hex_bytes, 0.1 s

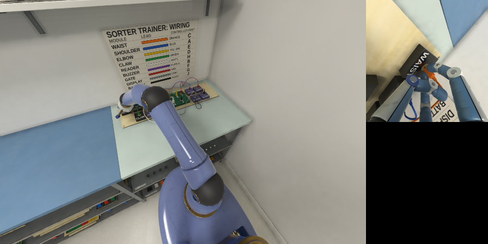R -416 612 638, -46 73 51, -46 -68 57, 17, tips 0 28 101, 12 1 144, -10 0 142. Base. Camera 654, 0 77 64, 100 0 0

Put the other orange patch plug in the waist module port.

800800800800800800FC7800800800800800800800800800800800800
